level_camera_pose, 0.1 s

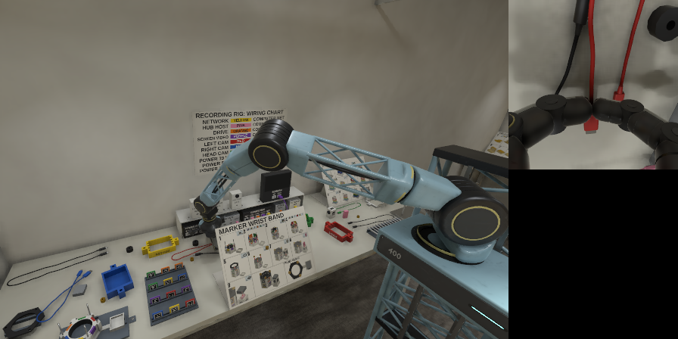R -159 799 956, 6 97 23, -46 -18 87, 0, tips 0 -13 158, 30 106 171, 0 9 161, -30 108 170. Base. Camera 1636, 2 39 92, 100 -5 0
R460700489506597523454482587000t500500500i500500500m500500500r500500500 B500500500

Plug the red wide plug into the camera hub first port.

R460697489506597523454482587000t500504498i500498501m500493496r500496502
